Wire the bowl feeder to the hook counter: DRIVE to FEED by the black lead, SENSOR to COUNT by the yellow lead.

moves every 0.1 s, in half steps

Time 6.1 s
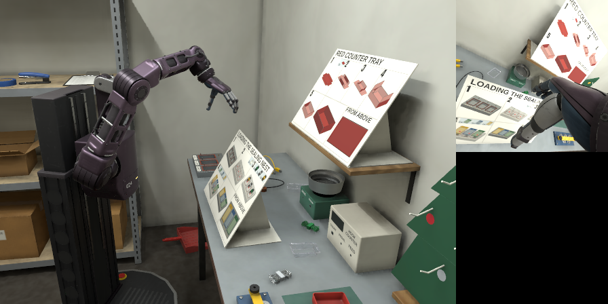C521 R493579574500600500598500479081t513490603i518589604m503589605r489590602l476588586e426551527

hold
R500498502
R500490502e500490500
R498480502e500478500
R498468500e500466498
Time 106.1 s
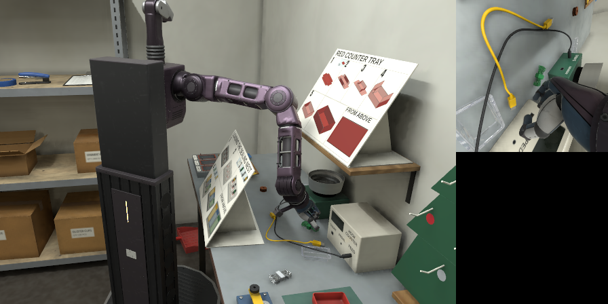C521 R569662508562571466506538592019t514517590i514561591m505537562r492534556l482533550e539564537

R499498570501492502500 B490486481
R500500570502492499500 B490487481
R500500566502492499500 B491487482
R498498565500492500500 B491487482
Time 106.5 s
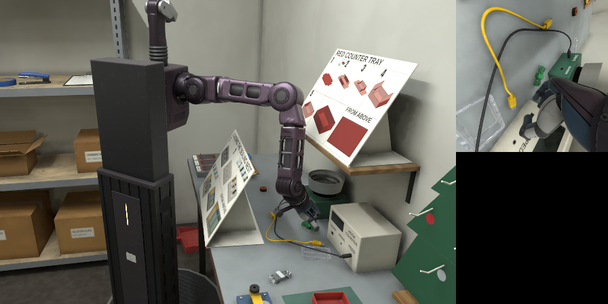C521 R570662508562571467506538592019t514517590i514561591m505537562r492534556l482533550e541558526

R498498563500492500500 B492488483
R499500556501494502500 B492489484
R498498553501494502500 B493490486
R498498546500494500500 B494491488
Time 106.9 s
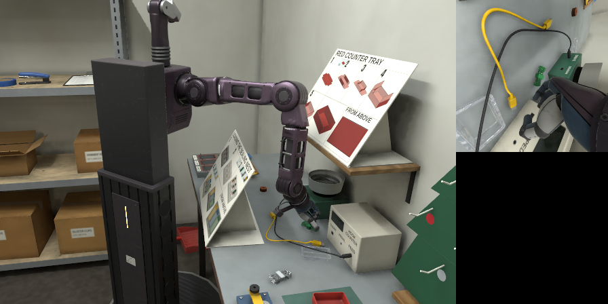C521 R569662508562571467506538592019t514517590i514561591m505537562r492534556l482533550e542555517

R500498539 B495492489
R500498535500496500500 B495494491
R499500527 B496495493
R498498519 B497496495
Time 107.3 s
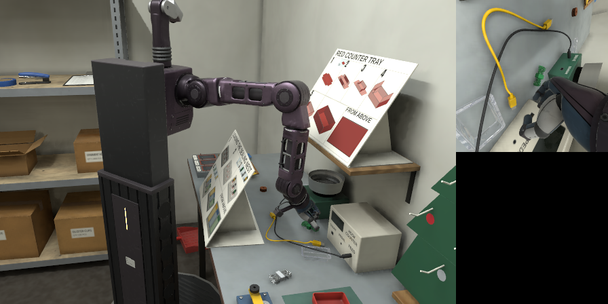C521 R569662508562571467506538592019t514517590i514561591m505537562r492534556l482533550e542554511

R499500512
hold
hold
hold
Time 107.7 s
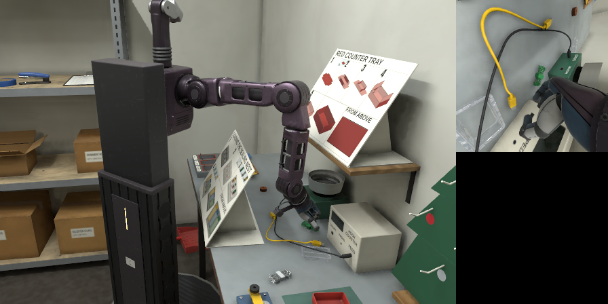C521 R569662508562571467506538592019t514517590i514561591m505537562r492534556l482533550e542554510

hold
hold
R500500500502506499500
R500500500505514497500
R500500500510528493500
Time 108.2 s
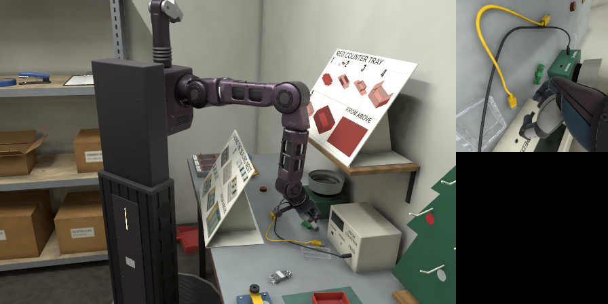C521 R570662507560571464513535593019t514517590i514561591m505537562r492534556l482533550e542554510

R502502499514540491500
R505504497517548490500
R505504496519552489500
R505504496519554489500
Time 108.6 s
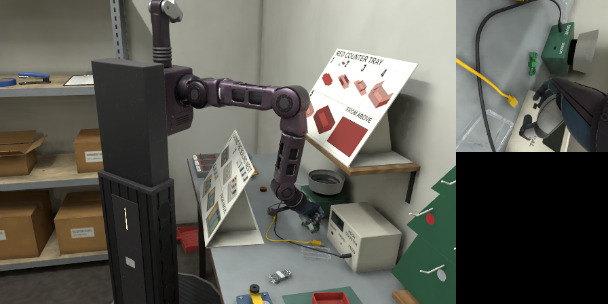C521 R570663506551572454546522586019t514517590i514561591m505537562r492534556l482533550e542557509

R505502496519554489500
R505502496519550489500
R505502496515544490500
R503502496513534494500
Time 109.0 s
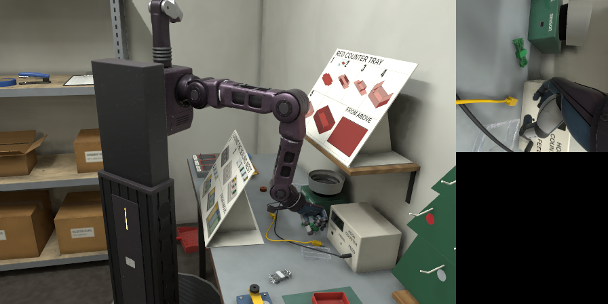C521 R572664505539576448574508567019t514517590i514561591m505537562r492534556l482533550e542560509

R502500499507520497500
R500500500504510498500
hold
hold
hold
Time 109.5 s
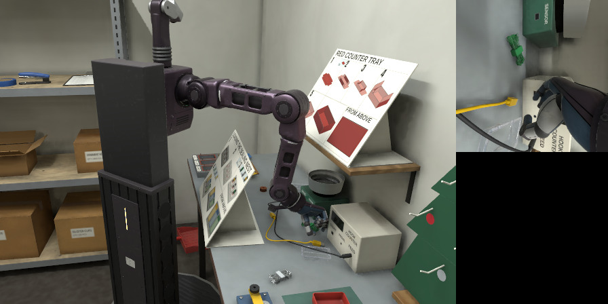C521 R572664505536577447579505562019t514517590i514561591m505537562r492534556l482533550e542561509

R501514502
R504528503
R505542502
R505548502
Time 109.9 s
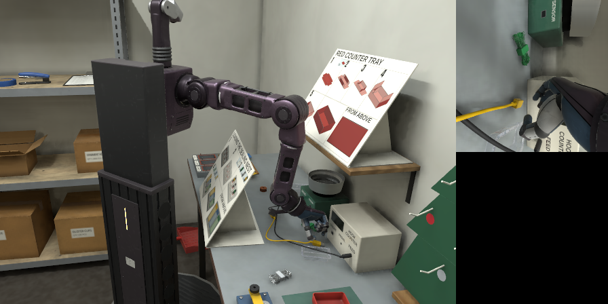C521 R573669505536577447579505562019t514517590i514561591m505537562r492534556l482533550e542566509

R503540501
R500526504499496498500
R494512512499486498500
R491504518500476500500
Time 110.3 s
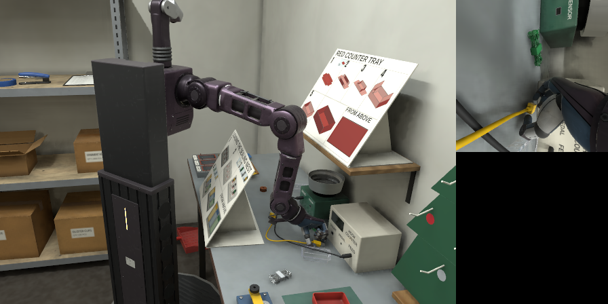C521 R573676506539576448576505565019t514517590i514561591m505537562r492534556l482533550e541572510

R489502523500464500500
R490500525500456500500
R488498526500454500500
R490496525500458500500
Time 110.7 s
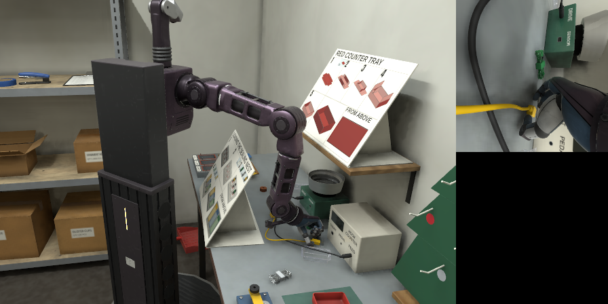C521 R571676511552576461555505584019t513517590i514561591m505537562r492534556l482533550e541573509

R492482520500464500500
R494468512500470500500
R494456505500468500500
R492454502500464500500
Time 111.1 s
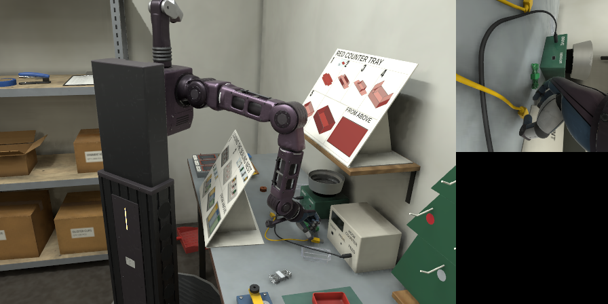C521 R570670514560576475533505594019t514517590i514561591m505537562r492534556l482533550e541567509

R493462499500468500500
R495472498500476500500
R497484499500488500500
hold
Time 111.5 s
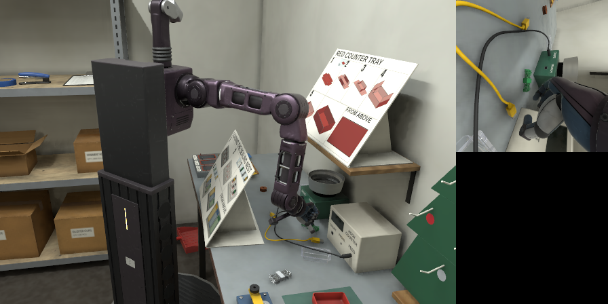C521 R569664513563576486516505599019t514517590i514561591m505537562r492534556l482533550e542562509

hold
R501500502
hold
hold
R502506499502498504500
